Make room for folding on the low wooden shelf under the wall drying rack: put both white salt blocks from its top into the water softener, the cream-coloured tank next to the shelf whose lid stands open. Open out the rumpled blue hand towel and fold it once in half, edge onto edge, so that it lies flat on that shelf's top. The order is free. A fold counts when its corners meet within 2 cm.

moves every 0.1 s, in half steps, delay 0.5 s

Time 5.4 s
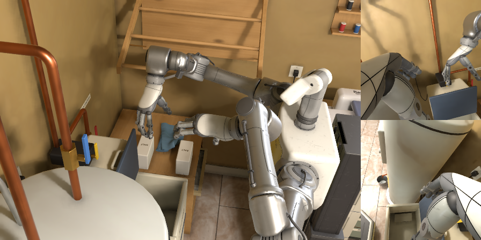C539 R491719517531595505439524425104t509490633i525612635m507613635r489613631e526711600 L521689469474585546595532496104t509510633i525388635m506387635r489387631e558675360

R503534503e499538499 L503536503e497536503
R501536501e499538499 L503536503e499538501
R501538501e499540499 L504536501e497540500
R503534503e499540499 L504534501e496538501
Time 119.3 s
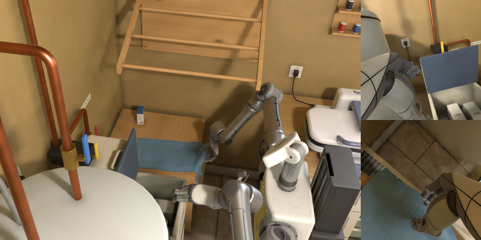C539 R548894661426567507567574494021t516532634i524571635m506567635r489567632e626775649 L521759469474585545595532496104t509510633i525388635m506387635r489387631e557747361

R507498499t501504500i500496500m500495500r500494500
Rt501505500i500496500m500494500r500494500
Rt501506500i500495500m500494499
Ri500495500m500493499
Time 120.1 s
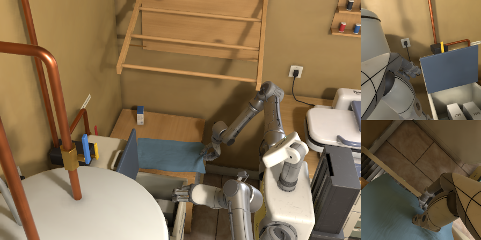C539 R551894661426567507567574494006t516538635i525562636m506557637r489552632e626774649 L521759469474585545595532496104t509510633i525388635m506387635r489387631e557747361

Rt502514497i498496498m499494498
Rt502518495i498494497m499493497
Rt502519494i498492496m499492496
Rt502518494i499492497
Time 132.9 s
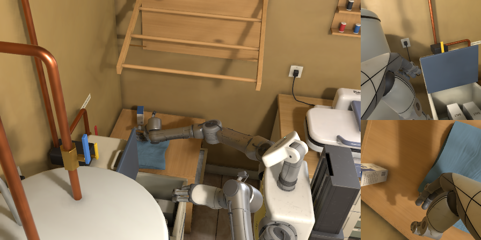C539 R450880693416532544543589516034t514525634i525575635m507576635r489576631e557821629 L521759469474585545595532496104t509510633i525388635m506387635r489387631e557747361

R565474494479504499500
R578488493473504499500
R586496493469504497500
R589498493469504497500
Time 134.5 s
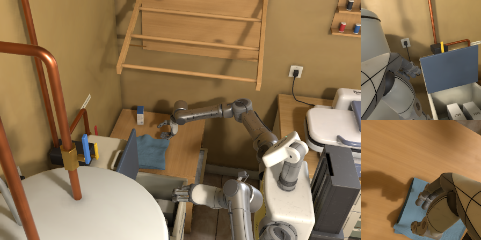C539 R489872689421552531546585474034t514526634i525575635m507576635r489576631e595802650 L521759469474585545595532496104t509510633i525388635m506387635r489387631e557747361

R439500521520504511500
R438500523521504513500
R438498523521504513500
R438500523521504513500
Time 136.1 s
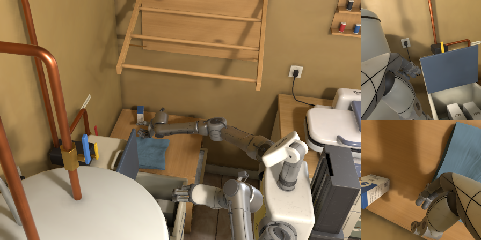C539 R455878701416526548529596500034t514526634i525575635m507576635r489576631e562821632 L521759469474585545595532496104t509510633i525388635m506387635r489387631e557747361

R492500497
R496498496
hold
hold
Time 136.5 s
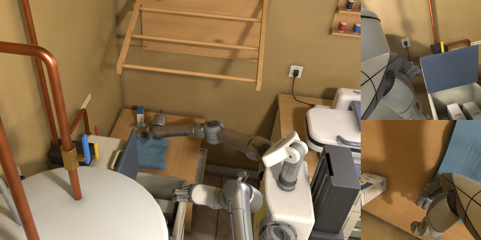C539 R453881701416525548529596500034t514526634i525575635m507576635r489576631e557823628 L521759469474585545595532496104t509510633i525388635m506387635r489387631e557747361

hold
hold
hold
R503496497
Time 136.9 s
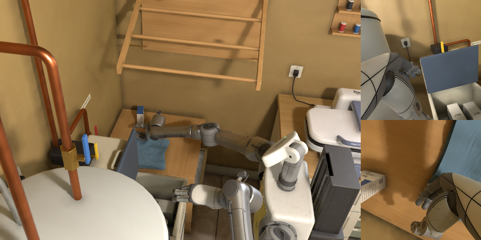C539 R451882700416525548529596500034t514526634i525575635m507576635r489576631e554823626 L521759469474585545595532496104t509510633i525388635m506387635r489387631e557747361

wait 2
R503478497
R504460496
R513454490497500494500
R523460480493502487500
R534472466489502480500
R542488455484500473500
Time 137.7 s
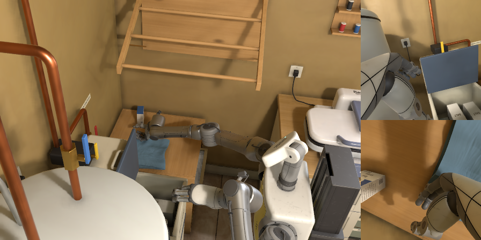C539 R451881700416526548529596500034t514526634i525575635m507576635r489576631e555822627 L521759469474585545595532496104t509510633i525388635m506387635r489387631e557747361

R547496450482500470500
R547498450482502470500
R547498450482502470500
R547498453482500470500
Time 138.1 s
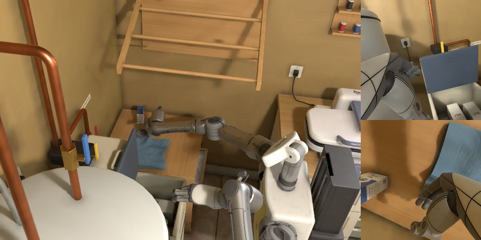C539 R456873696419535548537593495034t514526634i525575635m507576635r489576631e562816634 L521759469474585545595532496104t509510633i525388635m506387635r489387631e557747361

R545498452483500469500
R545500452483502469500
R545506452482502470500
R542514455482502473500
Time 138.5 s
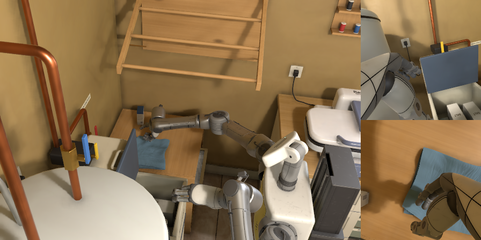C539 R466874686430557543556581483034t514526634i525575635m507576635r489576631e566811638 L521759469474585545595532496104t509510633i525388635m506387635r489387631e557747361

R541522459484502476500
R537528463489500480500
R525530475493500487500
R514530486496500493500
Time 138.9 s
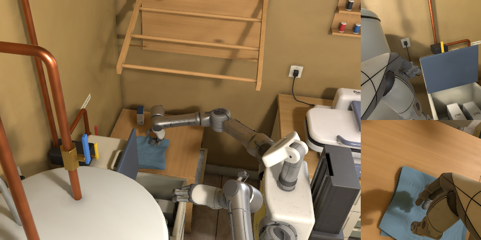C539 R477876675445576535572564474034t514526634i525575635m507576635r489576631e567809639 L521759469474585545595532496104t509510633i525388635m506387635r489387631e557747361

R507526496e487508493
R503522497
R503518497
R506518497
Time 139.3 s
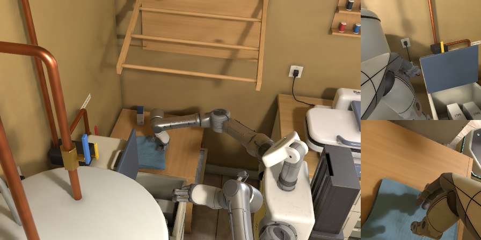C539 R484882668456585528580552469034t514526634i525575635m507576635r489576631e567811638 L521759469474585545595532496104t509510633i525388635m506387635r489387631e557747361

R516510499
R525502497
R533496496
R534498497m500500501
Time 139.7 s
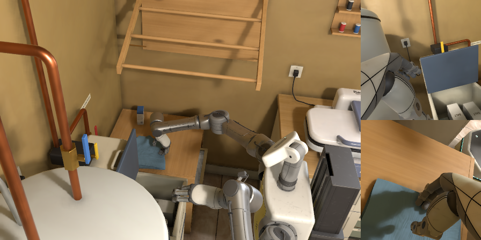C539 R485888667457586528580550468034t514526634i525575635m507576635r489576631e566812637 L521759469474585545595532496104t509510633i525388635m506387635r489387631e557747361

R531498497
R528498497
R517496497
R507498499
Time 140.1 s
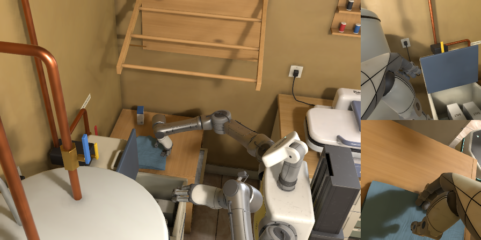C539 R490889667457586528580550468034t514526634i525575635m507575635r489576631e571812640 L521759469474585546595532496104t509510633i525388635m506387635r489387631e557747361

hold
hold
hold
hold
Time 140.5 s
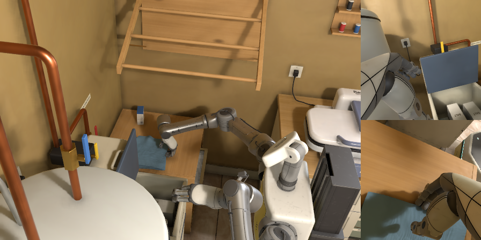C539 R495889667457586528580550468034t514526634i525575635m507576636r489576631e576811643 L521759469474585545595532496104t509510633i525388635m506387635r489387631e557747361

hold
R500498500
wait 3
R500478500503498500500
R500456503507494501500
R496446507510490504500
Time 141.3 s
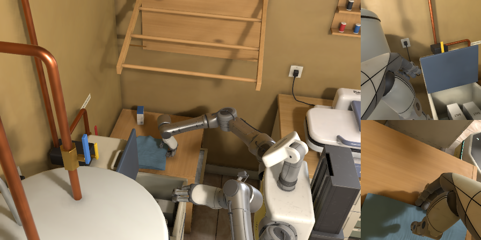C539 R495889667457586528580550468034t514525634i525575635m507576636r489576631e576811643 L521759469474585545595532496104t509510633i525388635m506387635r489387631e557747361

R493448513513486504500
R487458518517482506500
R483468523521480507500
R482476524523478508500
R482480527523478508500
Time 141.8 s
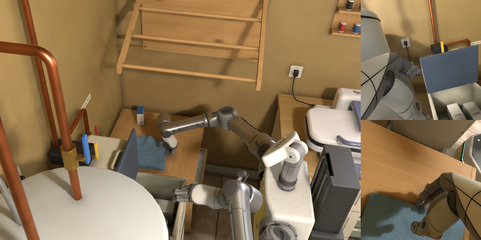C539 R495884667456585529581552472034t514526634i525575635m507576636r489576631e578808644 L521759469474585545595532496104t509510633i525388635m506387635r489387631e557747361

R483482528524478507500
R482480527524478507500
R482480527524476510500
R480482528524476510500
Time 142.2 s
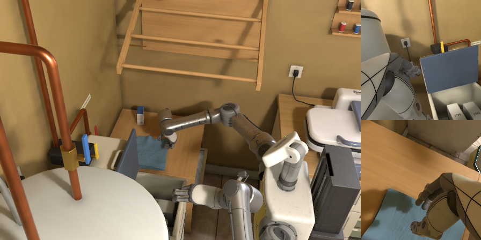C539 R491875672448578533581558491034t514526634i525575635m507575636r489576631e580805645 L521759469474585545595532496104t509510633i525388635m506387635r489387631e557747361

R482480530523476508500
R482480530523478508500
R483482528524478510500
R483482528525478508500
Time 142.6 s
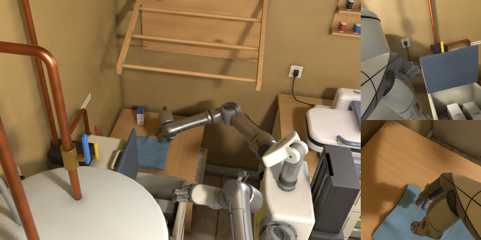C539 R486871678438569536577562515034t514526634i525575635m507575636r489576631e582804646 L521759469474585545595532496104t509510633i525388635m506387635r489387631e557747361

R483482531525478508500
R482480530523476508500
R482480530523476508500
R483480531524478510500
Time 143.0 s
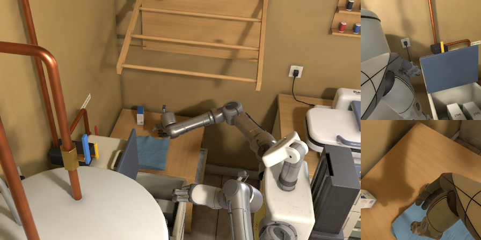C539 R481867685427559535569561539034t514526634i525575635m507575636r489576631e584804647 L521759469474585545595532496104t509510633i525388635m506387635r489387631e557747361

R482482533524478510500
R480482531524476510500
R482482530523478508500e501502499
R484482530521480507500e496496499
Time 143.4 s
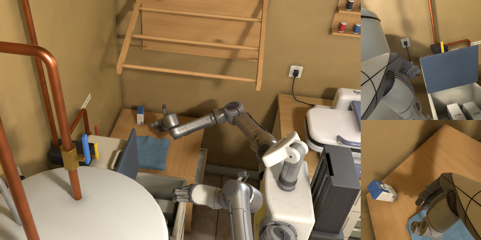C539 R476863691418549531556556561034t514526634i525575635m507575636r489576631e586804647 L521759469474585545595532496104t509510633i525388635m506387635r489387631e557747361

R489482523518482507500e494498500
R493488516511488506500e499502499
R497492508506494503500e496504499
hold
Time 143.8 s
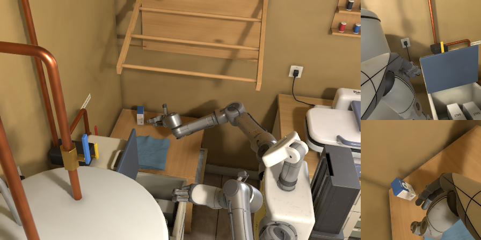C539 R471859698411538524541547578034t514526634i525575635m507575636r489576631e587806648 L521759469474585545595532496104t509510633i525388635m506387635r489387631e557747361

hold
R501496499
Ri500509500m500509500
Ri499516501m499512501
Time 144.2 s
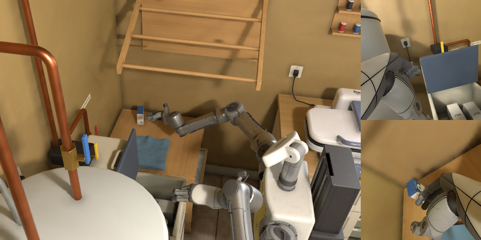C539 R469857702407533518530539587034t514526634i525575635m507575636r489576631e587805647 L521759469474585545595532496104t509510633i525388635m506387635r489387631e557747361

Ri499516501m499513501
Ri500516500m500514501
Ri501514499m500513500
Ri501511499m500512499
Rm500509498
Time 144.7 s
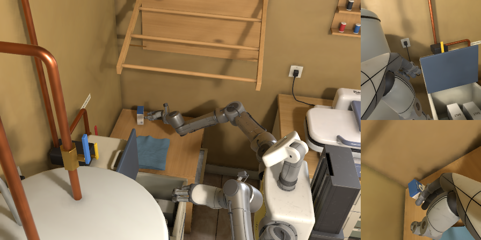C539 R469857702407532517530538587038t514526634i525580636m507580636r489576631e587805647 L521759469474585545595532496104t509510633i525388635m506387635r489387631e557747361

hold
hold
hold
hold
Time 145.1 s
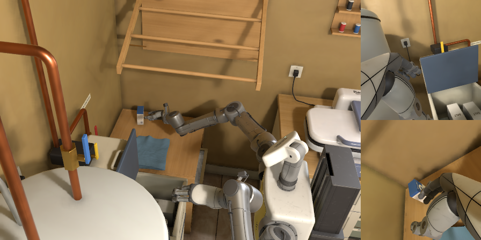C539 R469857702407532517530538587058t514525634i525601636m506597637r489576631e587805647 L521759469474585545595532496104t509510633i525388635m506387635r489387631e557747361

R501506499e497512500 L503508497e499510501
R501520499e497526500 L503522497e499524501
R500534497e496540499 L501536499e497538500
R501546499e496548499 L501548499e499544499
R501550499e496550499 L501550499e500546500
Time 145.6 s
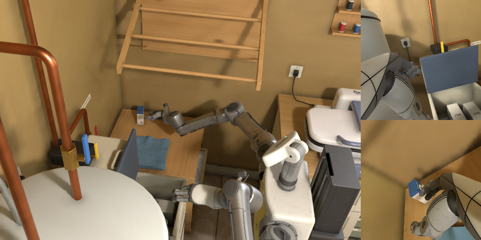C539 R468857702407532517530538587063t514525634i525604636m506604635r489576631e587805647 L521759469474585545595532496104t509510633i525388635m506387635r489387631e557747361

R501544499e496548499 L500546497e500544500
R500538497e496546499 L501542496e499544499
R500534497e497542500 L503538497e497540500
R501536499e497542500 L503538497e499540501
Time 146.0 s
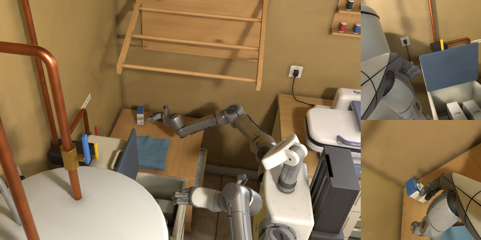C539 R468863702407532517530538587063t514525634i525604636m506604635r489576631e587813647 L521766469474585545595532496104t509510633i525388635m506387635r489387631e557754360

R501538499e497542500 L501540499e499542501
R501532499e500540500 L501534499e497542503
R501520499e500530500 L501522499e494534503
R501504499
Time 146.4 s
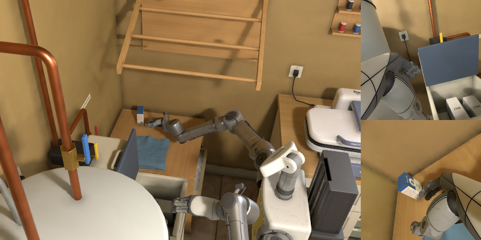C539 R468873702407532517530538587063t514525634i525604636m506604635r489576631e587822647 L521776469474585546595532496104t509510633i525388635m506387635r489387631e557763360

hold
hold
hold
hold
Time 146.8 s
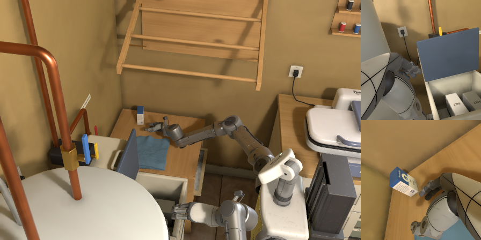C539 R468881702407532517530538587063t514525634i525604636m506604635r489576631e587830647 L521784469474585545595532496104t509510633i525388635m506387635r489387631e557772361

R503504494501504499500
R507510490503506497500
R506514489503508497500
R504514487501508496500
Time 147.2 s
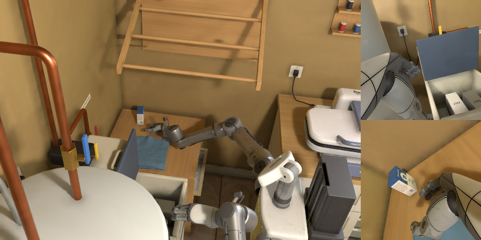C539 R468881702407532517530538587063t514525634i525604636m506604635r489576631e587830647 L521784469474585545595532496104t509510633i525388635m506387635r489387631e557772361

R501512484500506497500
R499506484501504499500
R494502483
R491500483
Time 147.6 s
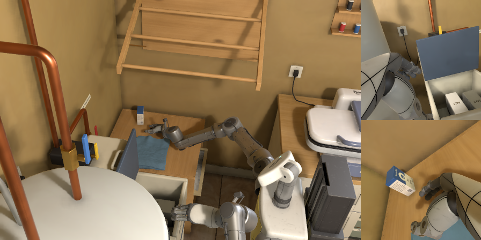C539 R469883702408534521533537587063t514526634i525604636m506604635r489576631e586831647 L521784469474585545595532496104t509510633i525388635m506387635r489387631e557772361

R491498483
R493498484
R491498486
R487496487
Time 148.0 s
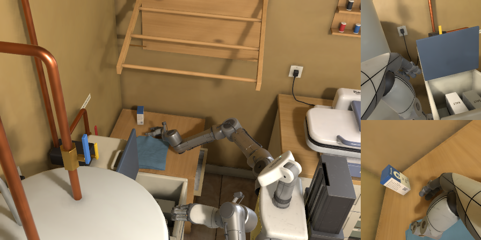C539 R469886699410535525537535586063t514526634i525604636m506604635r489576631e585833647 L521784469474585545595532496104t509510633i525388635m506387635r489387631e557772361

R486496492
R486496494
R484494496
R483494497
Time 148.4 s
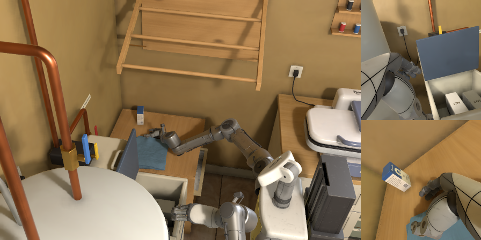C539 R467886695410535525537535586063t514526634i525604636m506604635r489576631e583833646 L521784469474585545595532496104t509510633i525388635m506387635r489387631e557772361

R482496499
R480496500
R479496501
R480496500e475500489
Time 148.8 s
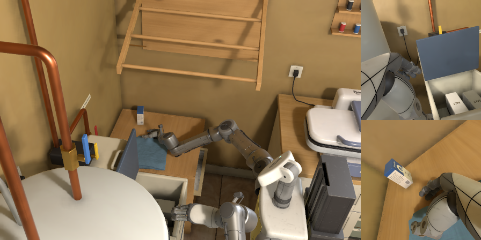C539 R464886694410535525537535586063t514526634i525604636m506604635r489577631e580834645 L521784469474585545595532496104t509510633i525388635m506387635r489387631e557772361

R482496501e470494490
R483496500e473496490
R490498499
hold
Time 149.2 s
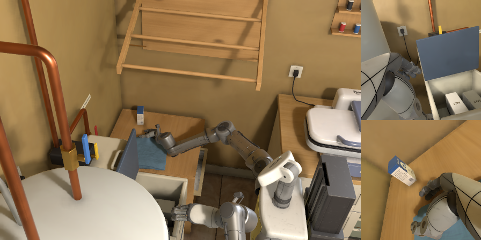C539 R459886694410535525537535586063t514526634i525604636m506604635r489577631e576835643 L521784469474585545595532496104t509510633i525388635m506387635r489387631e557772361

hold
hold
R490496501
R480496503
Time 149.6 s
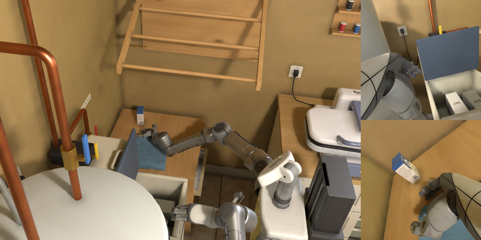C539 R455886694410535525537535586063t514525634i525604636m506604635r489577631e572834641 L521784469474585545595532496104t509510633i525388635m506387635r489387631e557772361

R477498503
R477498503e467504482
R479496504e467500482
R479496504500502500500e466500480
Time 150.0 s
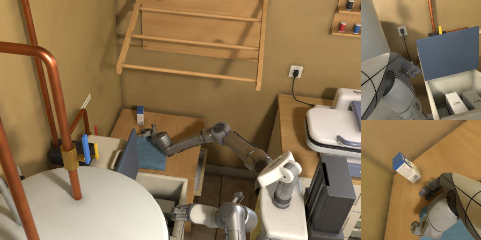C539 R454886695410535525537536586063t514526634i525604636m506604635r489577631e571835641 L521784469474585545595532496104t509510633i525388635m506387635r489387631e557772361

R480498509e465502479
R482496513e469504477
R486496517e472506477
R487498518e467508476
